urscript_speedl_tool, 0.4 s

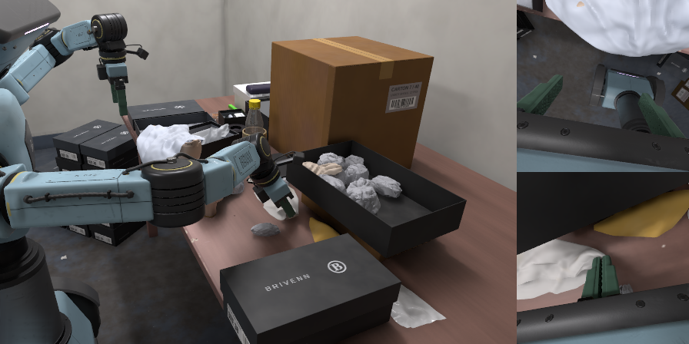R 89 567 888, 47 86 18, 35 1 -94, 2. L -383 385 1142, 0 100 0, 43 0 -90, 110. Camera 1268, 1 46 89, 100 -2 0

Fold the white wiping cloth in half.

speedl(in_tool([0.064, -0.161, -0.122, -0.04, 0.07, -0.23]), a=5) # right
rq_move(254) # right
speedl(in_tool([0.000, 0.000, 0.000, 0.00, 0.00, 0.00]), a=5) # left
rq_move(0) # left
